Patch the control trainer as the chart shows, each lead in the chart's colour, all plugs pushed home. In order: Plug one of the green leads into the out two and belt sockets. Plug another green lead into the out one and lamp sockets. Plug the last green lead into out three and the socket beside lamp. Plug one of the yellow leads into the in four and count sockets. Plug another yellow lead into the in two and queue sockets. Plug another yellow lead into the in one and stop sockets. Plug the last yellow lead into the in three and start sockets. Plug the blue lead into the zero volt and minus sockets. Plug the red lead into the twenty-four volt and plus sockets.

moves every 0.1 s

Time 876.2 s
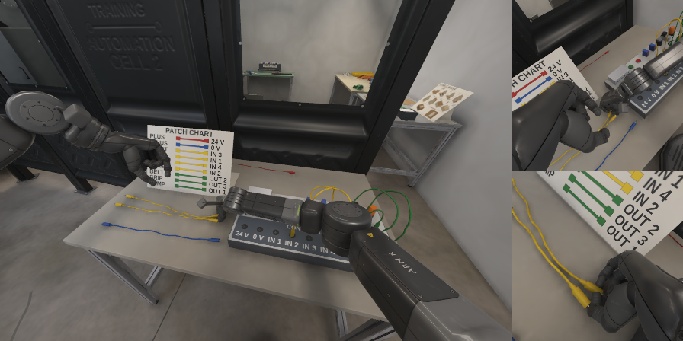C537 R461646362475597492470500596001t518534606i519557608m507543565r490541559l478540553e550584307 L437570335528594481448499415013t515473624i515433625m507457574r490460566l479461559e371555264 E500534

R501490500t502514492i503486491l500501499 L501499499500501500500
R501487500i502486491m500501499r500501499 L501498499499498500500
R501483499t502515492i502485491r500501498
R501481498m500501498l500501499
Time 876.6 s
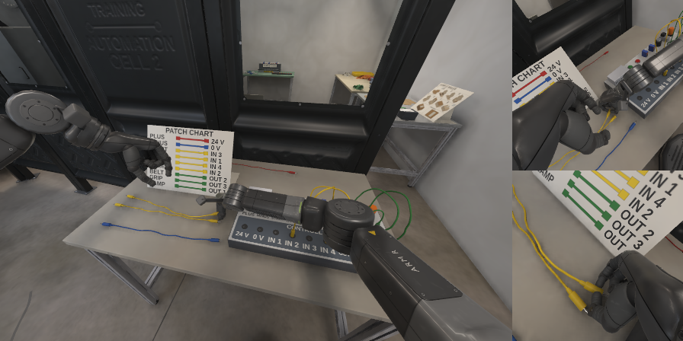C537 R461642362475597492470500596001t517534606i519556608m507545564r490542557l478541552e551582308 L437570335529594481448499415017t515476624i515431625m507457574r490460566l479461559e371555264 E500534

R501479498
R502479498
R503476498
R503472497e505484505
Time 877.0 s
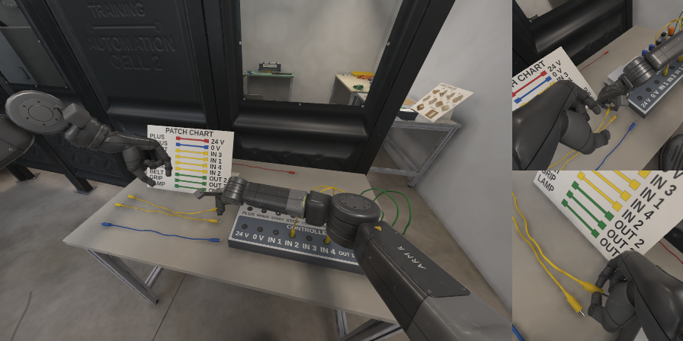C537 R462634362475597492471500596001t517534606i519556608m507545563r490543556l478542551e553579309 L437570335529594481448499415017t515476624i515431625m507457574r490460566l479461559e371555264 E500534

R504467496
R504466495501500500500
R505465496508498503500
R504466496516496507500
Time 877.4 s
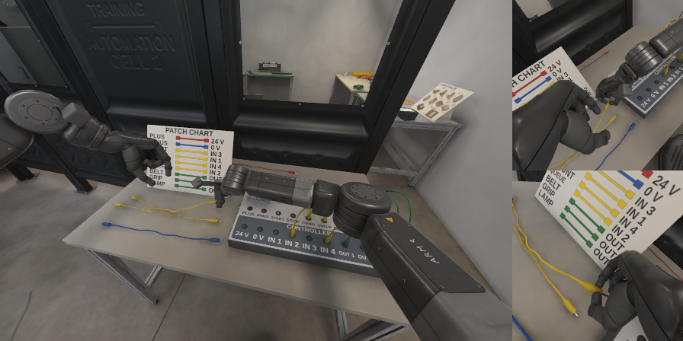C537 R463622361474597496470496595001t517534606i519556608m507545563r490543556l478542551e557572310 L437570335529594481448499415017t515476624i515431625m507457574r490460566l479461559e371555264 E500534

R505466496522494510500
R505466495525493512500
R505466495526492512500
R505467495526492512500e526516491
